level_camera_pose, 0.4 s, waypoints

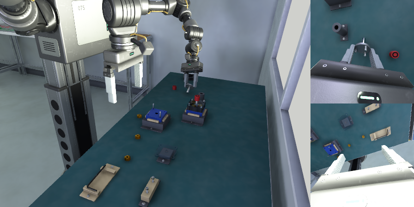R -79 259 570, 0 100 0, -50 0 -86, 110. L 193 468 1096, -9 83 -55, -76 30 58, 44. Base. Camera 515, 0 47 88, 100 -1 0
R480565392500600500450500414110 L548617524491583445424530558044 B500500500

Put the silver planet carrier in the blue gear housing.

L549615524502586450488550586034
